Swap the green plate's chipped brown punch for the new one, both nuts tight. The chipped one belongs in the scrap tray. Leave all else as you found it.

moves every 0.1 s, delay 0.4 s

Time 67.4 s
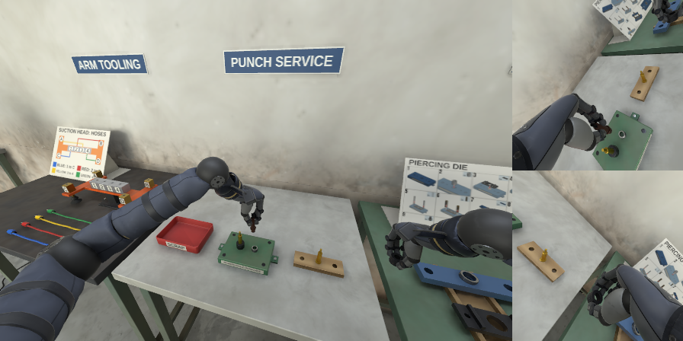C527 R583603326500600500510500600019t516531624i521565625m504564624r487560622l473562609e632555239 L491597357502600498429500429003t515464624i525446626m507445625r491459557l479459552e405578307

R501500499 L458508514492492487500
L458512514492491487500
L458516513492491487500
L459519512492491487500
L461521512492491487500
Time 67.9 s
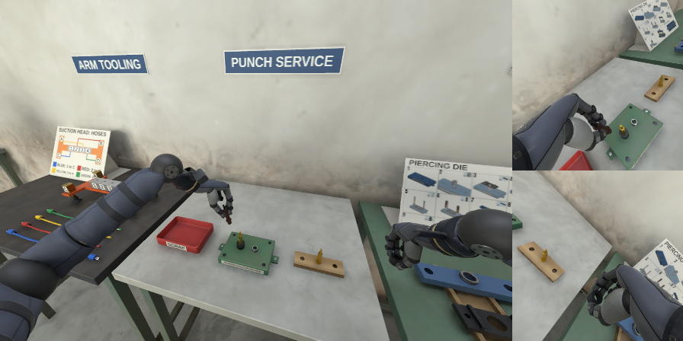C527 R583603326500600500510500600019t516531624i521565625m505564624r487560622l473562609e633555239 L469597364528595486442505419003t515464624i524446626m506446625r490457556l478458551e391583297

L462524512492491487500
L464526511493492487500
Rt500515495m500494498 L465527510493492487500e498510492
L471524508493493489500
L478519506495494492500
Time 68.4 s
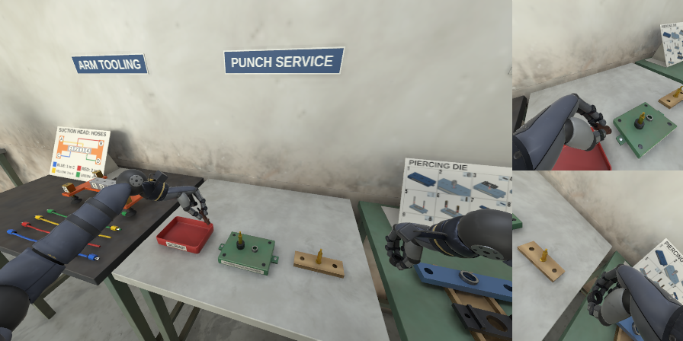C527 R583603326500600500510500600019t516531624i521565625m505564624r487560622l473562609e633555238 L448605371553582479458504409003t515464624i524445626m506446625r490457556l478458551e383589288

R500499500 L488511504497496495500
L495505501
hold
R500500500
hold
